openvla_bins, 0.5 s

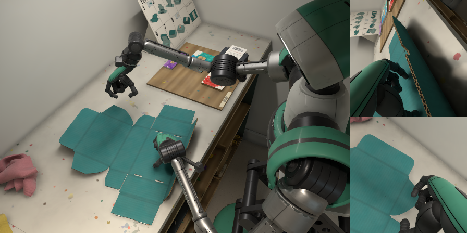R -187 -66 1187, 23 87 44, -91 3 41, 30, tips 16 16 107, 16 78 108, 6 43 74, -10 40 66, -21 39 59. L -50 141 1133, -43 53 73, -28 68 -67, 45, tips 9 -6 123, 15 -89 124, 6 -44 74, -10 -40 66, -21 -39 60. Base. Camera 906, 2 -72 -70

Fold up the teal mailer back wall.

79 158 175 164 118 126 79 128 128 128 128 128 128 128 128 128 128 128 128 128 128 128 128 128 128 128 128 128 128 129 127 128 128 128 128 128 128 128 128 128 128 128 128 128 128 128 128
